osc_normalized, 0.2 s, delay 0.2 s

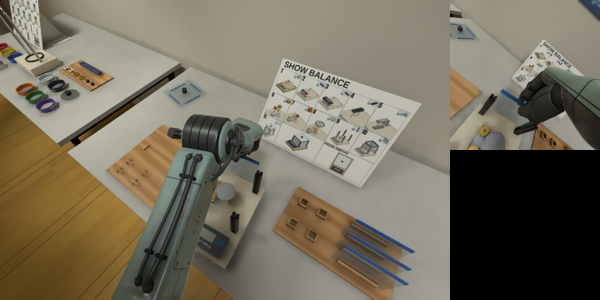R 573 335 184, 6 3 -100, 92 38 7, 0, tips 20 47 148, 31 64 150, 8 64 149, -14 52 67. Base. Camera 347 68 661, 34 50 -79, 80 -60 -3

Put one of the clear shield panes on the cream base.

[0.001, 0.000, -0.030, 0.000, 0.000, 0.000, 1.00, 0.000, 0.000, 0.000, 0.000, 0.000, 0.000, 0.000, 0.000, 0.000, 0.000, 0.000, 0.000, 0.000, 0.000, 0.000]
